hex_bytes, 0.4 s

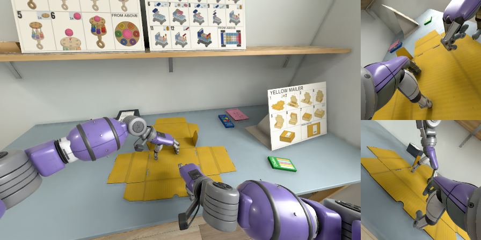R 19 460 229, -7 98 18, -35 -20 91, 30, tips 15 16 107, 16 79 108, 6 43 74, -10 40 66. L -65 461 368, -1 100 2, -93 0 -36, 84, tips 15 2 125, 21 -97 125, 4 -97 125, -12 -97 122. Base. Head -6 35. Camera 478, 0 58 82, 100 0 0

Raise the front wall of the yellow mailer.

6358C06588A181172BA427FF7D88297FE81F82B8008008008008008007EA8A753D7F980D7A20CD7FF8408018017D280E7F17B37F68007C5801800800800800800
